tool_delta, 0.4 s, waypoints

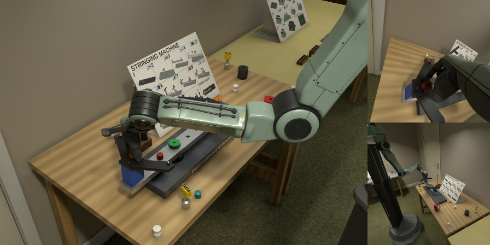R -143 707 815, 0 100 0, -31 0 95, 12, tips 12 34 149, 28 76 150, 8 54 83, -13 51 75. Base. Camera 895, 0 59 81, 100 -1 0

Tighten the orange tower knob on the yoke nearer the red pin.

R500500499500500500501t509498499i492503499m500500499r500500500 B500500500
